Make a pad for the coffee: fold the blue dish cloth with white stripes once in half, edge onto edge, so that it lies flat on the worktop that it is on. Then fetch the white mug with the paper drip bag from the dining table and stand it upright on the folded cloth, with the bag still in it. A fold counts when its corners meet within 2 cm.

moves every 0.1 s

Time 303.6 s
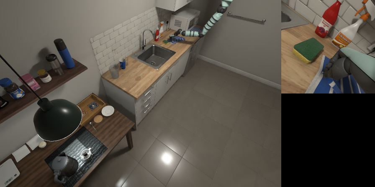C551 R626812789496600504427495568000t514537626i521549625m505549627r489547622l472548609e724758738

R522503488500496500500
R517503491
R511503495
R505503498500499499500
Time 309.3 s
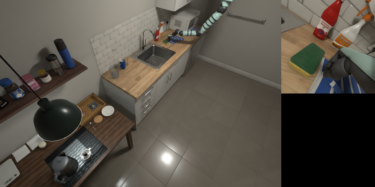C551 R618812790496600504433495574000t514537626i521549625m505549627r489547622l472548609e714753739

R525502494500496500500
R527502494500496500500
R527502494500495500500
R525502494500495500500
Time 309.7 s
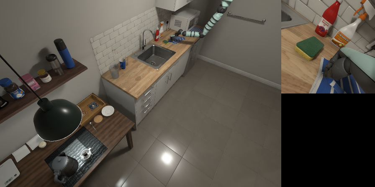C551 R629812788496600504428494569000t514537626i521549625m505549627r489547622l472548609e727759736

R521502495
R516501496500498499500
R512494498499498499500
R510486500
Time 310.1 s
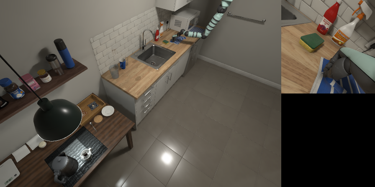C551 R635812786496600504426495567000t514537626i521549625m505549627r489547622l472548609e734761735

R511477501499499499500
R513472500
R516470499499500499500
R517471497499499498500
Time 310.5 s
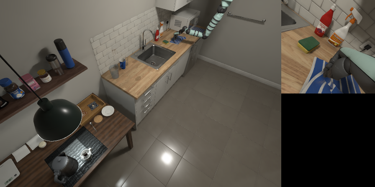C551 R642799786497600502425497566000t514537626i521549625m505549627r489547622l472548609e736762734

R516472497
R514473497499499499500
R511476497500500500500
R508480498501500501500
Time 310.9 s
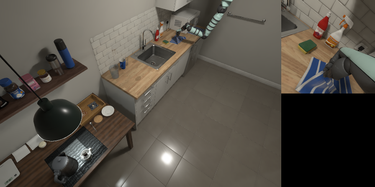C551 R648787785497600502424497565000t514537626i521549625m505549627r489547622l472548609e733761734

R507484498502500502500
R506486499503500502500
R503492500502500501500
R500497501501500501500
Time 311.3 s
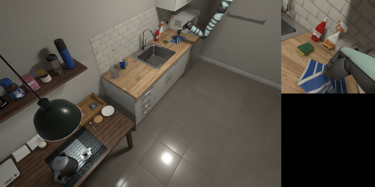C551 R651781784494600505424493565000t514537626i521549625m505549627r489547622l472548609e732761733

hold
hold
hold
hold
hold
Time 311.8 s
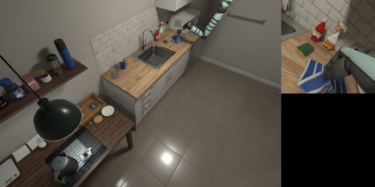C551 R651781785494600505424492565000t514537626i521549625m505549627r489547622l472548609e733761733

R492506503498499498500
R484512506497499496500
R479515508497499496500
R479520506498498497500
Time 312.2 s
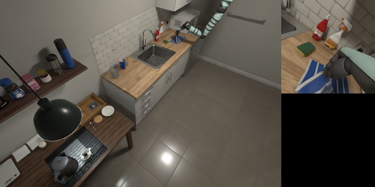C551 R645786787499600501423498564000t514537626i521549625m505549627r489547622l472548609e729759735

R481523505
R482525503500499501500
R484524501501499502500
R487522500501499503500
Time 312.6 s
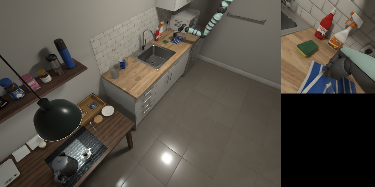C551 R638795788500600501422499563000t514537626i521549625m505549627r489547622l472548609e730760737

R489519500
R491516501
R494509500
R499503500501500501500
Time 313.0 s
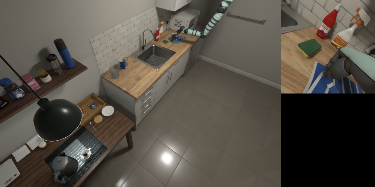C551 R633803788498600502422498562000t514537626i521549625m505549627r489547622l472548609e730760737

hold
R500500499
Rt502517495i499493497m500495497
R498505498t503526490i499488495m500493496
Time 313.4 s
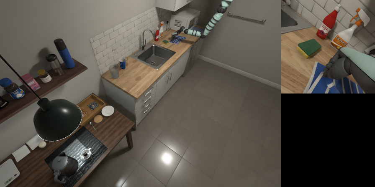C551 R633803788497600502422496562000t514537626i521549625m505549626r489547622l472548609e730760737

R495509496t505536484i499483492m500490494
R493511495500500501500t505538482i498481491m500489494
R493512495501500501500
R494511495
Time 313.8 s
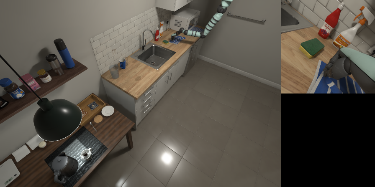C551 R630808786497600503422496562000t514539626i520548625m505549626r489547622l472548609e730760737

R494509495
R495506498500500501500t504527488i499490495m500494496r500504500l499504500
R495502502501500502500t502506496i500505500m500508500r499510500l497515502
R495501504t501489498i502517500m500519501r498518500l497516501
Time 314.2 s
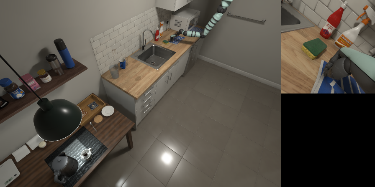C551 R628811786495600504422494562000t514540625i521550625m505552626r489551622l471553610e728759737

R493500504502500502500t501485499i502516501m500515499r499514500l497514499
R491499505503500504500t501483500i501516499m500511498r499507499
R490500505503500504500t500492501i501506500m500503499r500505500l499505499
R485499508504500504500t500499501
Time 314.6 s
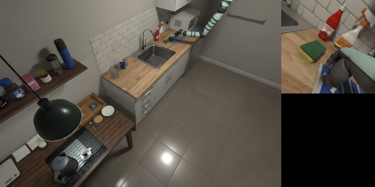C551 R624811788491599507422488562028t515525624i522568625m505567625r488564621l468567609e727759737

R481498510504500504500t500500501i500500501m500501500r500505500l499502500
R490491506502500503500t500497500i500503500m500504500r500505500l499504500
R504484500
R519482503499502499500
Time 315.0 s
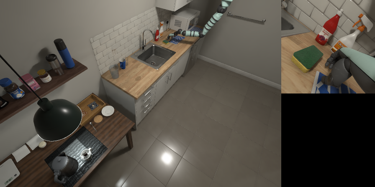C551 R620807790486598511423483561032t515523625i523570625m505571625r487571622l467571609e725758738

R528481510498504498500t500499500r500501500
R537484517498505497500
R542487522497505497500
R544491524497505497500
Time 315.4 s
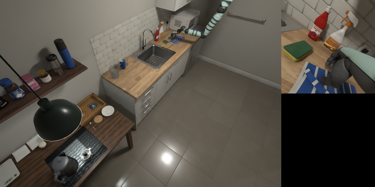C551 R635799797491599508427488567034t515522625i523571625m505572625r487571622l467572609e733760738

R545493523497506497500
R545496522497506497500
R545498523498506498500
R546499523498506498500
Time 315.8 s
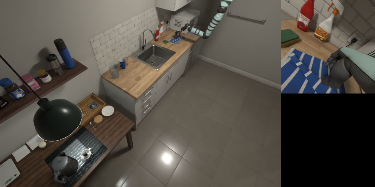C551 R656797808495600505433493574034t515522625i523571625m505572625r487572622l467572609e742762737

R546499523498506498500
R545499523498505498500
R546499522498505498500
R545499522498506498500
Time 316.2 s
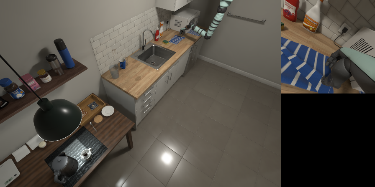C551 R674797816497600502438497579034t515522625i523571625m505572625r487572622l467572609e749763736

R541499521498506498500
R532499517498504498500
R523500511499502499500
R512500506500501499500
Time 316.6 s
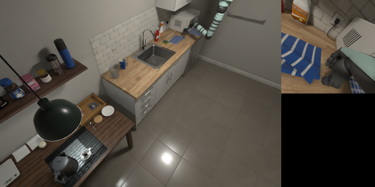C551 R691796825500600500444500583034t515522625i523571625m505572625r487572622l467572609e751763736

hold
hold
hold
R492506499499498500500t500503500i500499500m500498500r500498500l500499500
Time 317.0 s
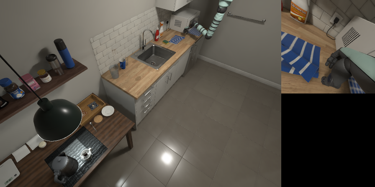C551 R692796825501600500445501583034t515522625i523571625m505572625r487572622l467572609e751763736

R483513497498496499500t500502500m500499500r500496500l501496500
R477518497497493498500t501508499i500497500m500498500
R475521496497492498500t500502500i500499500r500499500l500499500
R481519497498495498500t500501500r500499500l500499500
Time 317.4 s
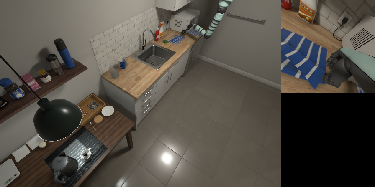C551 R683804824503600496437505578027t515527624i522569625m505570625r487568622l467569609e748763741

R490517497499497499500t500507498i500496499m500497499
R496515500t500499500i500499500m500498500
R500513500t500502500m500499500
R500507500t500496501i500500501
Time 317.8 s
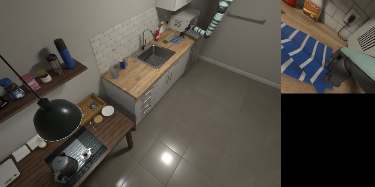C551 R680811823505600495435507576024t515528624i522568625m505568625r487567622l467568609e747762741

hold
hold
hold
Rt500502500i500497500m500498500r500498500l500498500
Rt500505500i499494500m500495500r500495500l501495500
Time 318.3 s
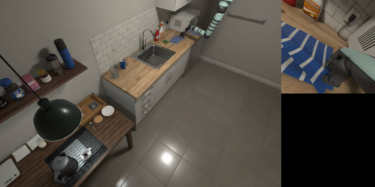C551 R680811823505600495435507576025t515527624i522567626m505567625r487567622l468568609e747762741

Ri499494500
Rt500504500i499493500m500495500r500495500l501495500
Rt500504500i499493499m500495500r500495500l501495500
Rt500504500i499493499m500495500r500495500l501495500
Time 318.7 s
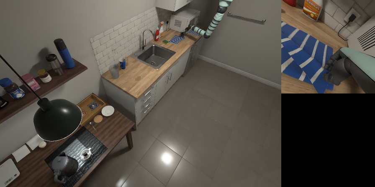C551 R680811823504600495435507576014t515532624i522559626m505562625r488562622l469562609e747762741

Rt500504500i499494500m500495500r500495500l501495500
Rt500504500i500495500m500495500r500495500l501495500
Rt500504500i500495500m500495500r500495500l501495500
Rt500505500i499494499m500495500r500494500l501495500
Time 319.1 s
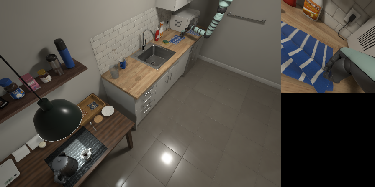C551 R680811823504600495435507576001t515537625i521552626m505555625r489555622l470555609e747762741

Rt500505500m500495500r500494500l501495500
Rt500506500m500495500r501494500l501495500
Rt500508499m500494499l501496500
Rm500495499
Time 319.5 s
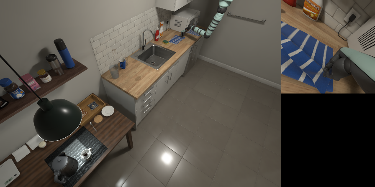C551 R680811823504600495435507576000t514538626i521551626m505551626r489548622l471550610e747762741

Rt501509497i500495498m500497498
Rt502513496i499493498m500496498
hold
R499500501m500495498
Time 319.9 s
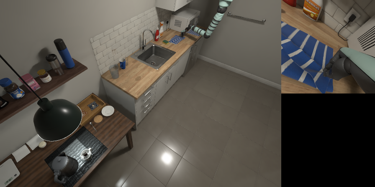C551 R680811823504600495435507576000t515539625i520547625m505551627r489547622l472548609e747762741

hold
R499500501
hold
hold
R500500501
